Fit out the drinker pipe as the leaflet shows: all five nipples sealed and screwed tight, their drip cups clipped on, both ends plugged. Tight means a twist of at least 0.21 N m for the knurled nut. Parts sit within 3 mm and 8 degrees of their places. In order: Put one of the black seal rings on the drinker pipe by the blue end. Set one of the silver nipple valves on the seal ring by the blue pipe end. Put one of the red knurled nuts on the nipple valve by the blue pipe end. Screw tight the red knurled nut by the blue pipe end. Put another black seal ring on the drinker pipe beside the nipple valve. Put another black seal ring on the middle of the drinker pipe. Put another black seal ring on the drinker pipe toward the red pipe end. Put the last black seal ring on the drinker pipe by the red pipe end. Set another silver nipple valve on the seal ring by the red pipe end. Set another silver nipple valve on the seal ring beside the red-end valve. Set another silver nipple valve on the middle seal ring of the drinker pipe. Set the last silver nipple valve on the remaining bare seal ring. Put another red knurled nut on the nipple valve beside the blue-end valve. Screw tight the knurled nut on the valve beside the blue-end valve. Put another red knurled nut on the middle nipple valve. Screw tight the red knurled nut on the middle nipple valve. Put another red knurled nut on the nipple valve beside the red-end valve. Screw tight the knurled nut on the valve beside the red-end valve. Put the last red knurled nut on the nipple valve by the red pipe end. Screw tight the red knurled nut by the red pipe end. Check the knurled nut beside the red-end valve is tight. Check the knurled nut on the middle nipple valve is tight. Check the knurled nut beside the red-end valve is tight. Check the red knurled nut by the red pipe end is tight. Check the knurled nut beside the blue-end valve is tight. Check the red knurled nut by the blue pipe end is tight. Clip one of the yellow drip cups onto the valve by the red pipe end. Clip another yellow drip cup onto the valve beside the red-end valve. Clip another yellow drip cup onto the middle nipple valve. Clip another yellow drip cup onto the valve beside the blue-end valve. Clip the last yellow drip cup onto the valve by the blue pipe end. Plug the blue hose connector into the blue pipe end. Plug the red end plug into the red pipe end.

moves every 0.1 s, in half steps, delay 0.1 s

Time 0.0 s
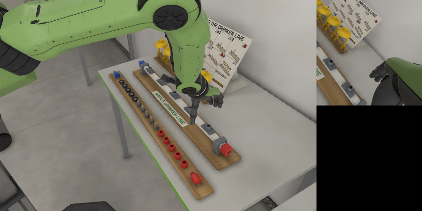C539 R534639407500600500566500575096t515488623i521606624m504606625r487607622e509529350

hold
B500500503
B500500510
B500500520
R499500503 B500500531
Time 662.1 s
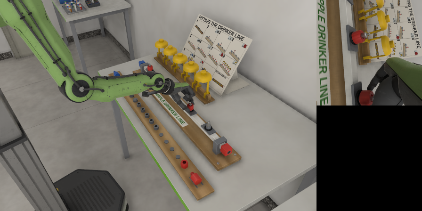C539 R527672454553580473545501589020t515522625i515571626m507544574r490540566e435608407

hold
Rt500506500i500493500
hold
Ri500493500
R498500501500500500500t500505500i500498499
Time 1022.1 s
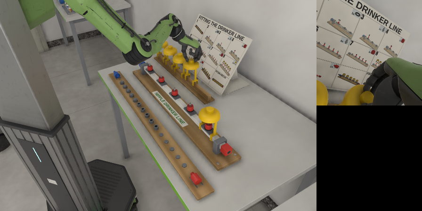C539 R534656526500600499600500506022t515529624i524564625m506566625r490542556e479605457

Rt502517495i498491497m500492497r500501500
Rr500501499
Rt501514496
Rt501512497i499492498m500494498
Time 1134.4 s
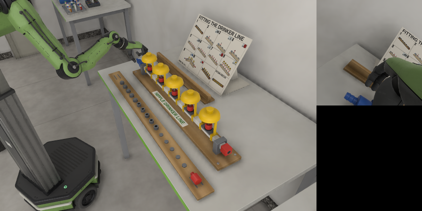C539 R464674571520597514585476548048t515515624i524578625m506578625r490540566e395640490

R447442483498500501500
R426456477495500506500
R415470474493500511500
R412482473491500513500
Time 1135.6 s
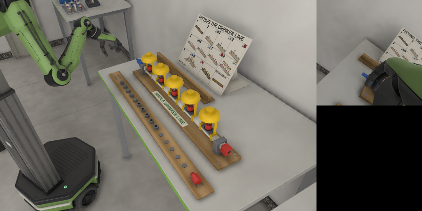C539 R429658559506600504587493549048t515515624i524578625m506578625r490540566e384644481

hold
R499500503 B500500502
B500500508
B500500518
B500500528
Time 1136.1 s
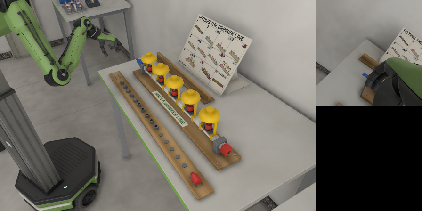C539 R429658560505600504586493550048t515515624i524578625m506578625r490540566e384644482

R499500503500500500500 B500500537
B500500546
B500500554
B500500561
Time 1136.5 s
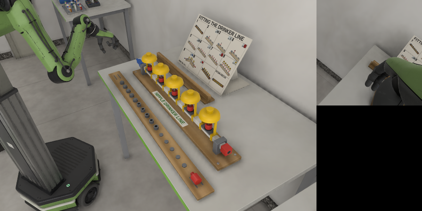C539 R423658571505600505581493558048t515515624i524578625m506578625r490540566e386644490

B500500568
R499500503 B500500574
B500500579
B500500581
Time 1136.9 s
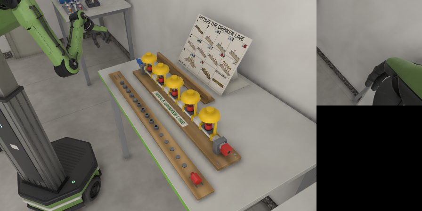C539 R409658591503600506568494573048t515515624i524578625m506578625r490540566e388644504

B500500584
B500500586
B500500587
B500500586
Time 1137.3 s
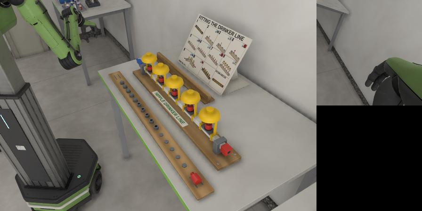C539 R386658612502600506549494587048t515515624i524578625m506578625r490540566e387644522

B500500585
B500500581
B500500577
B500500573
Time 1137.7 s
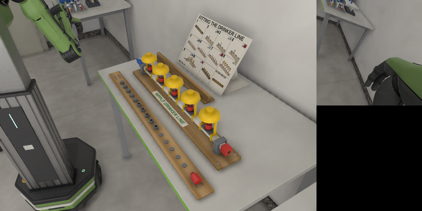C539 R360658626501600506527494596048t515515624i524578625m506578625r490540566e381644540

B500500567
B500500559
B500500551
B500500543
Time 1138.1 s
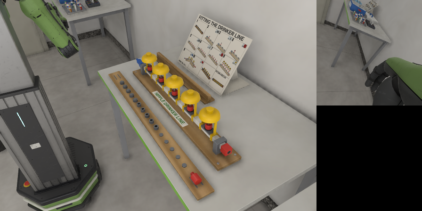C539 R336658633499600506508494599048t515515624i524578625m506578625r490540566e374644553

R502500499 B500500535
B500500525
B500500515
R501500497
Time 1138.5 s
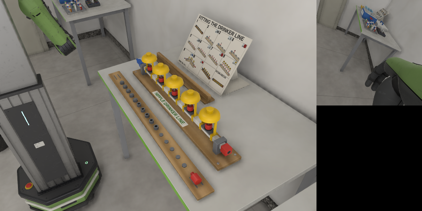C539 R323658635499600506498494600048t515515624i524578625m506578625r490540566e369644559

B497500501
B491500499
B485500500
B479500500
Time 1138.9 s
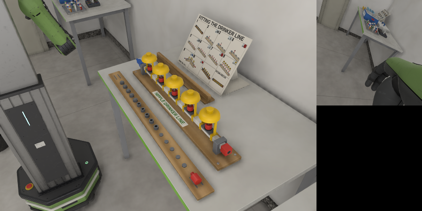C539 R322658634499600506497494600048t515515624i524578625m506578625r490540566e369644558

R501498497 B473500500
B466500499
B461500500
B456500500
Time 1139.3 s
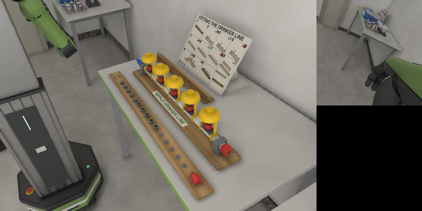C539 R327658625499600506497494600048t515515624i524578625m506578625r490540566e374644549

B452500500
B447500500
B442500500
B438500500
